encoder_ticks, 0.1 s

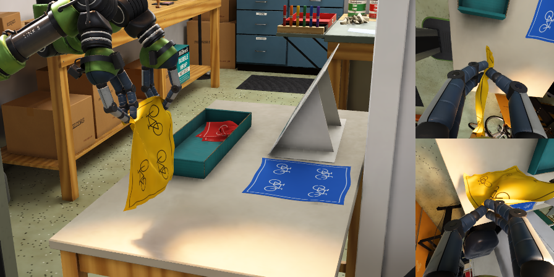R joints -22 -2 121 -33 -113 -77, 462 -107 269, 27 23 -94, -3 97 23, 0, tips 0 -4 146, 12 7 148, -12 8 147. L joints -26 -4 118 -20 -79 -155, 459 85 243, 0 4 -100, 100 4 1, 0, tips 0 9 147, 12 -2 148, -12 -3 148. Torso joints 795. Base. Camera 1006 -1127 621, -32 89 -34, 94 33 -1
1792,2030,3423,1671,763,1174,0,0,-4,146,12,7,148,-12,8,147,1753,2002,3393,1821,1153,287,0,0,9,147,12,-2,148,-12,-3,148,795,0,0,2048

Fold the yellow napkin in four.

1794,2019,3428,1683,765,1188,0,0,3,142,12,0,145,-12,2,145,1757,2030,3408,1823,1113,193,0,0,-2,142,12,6,144,-12,6,144,795,0,0,2048
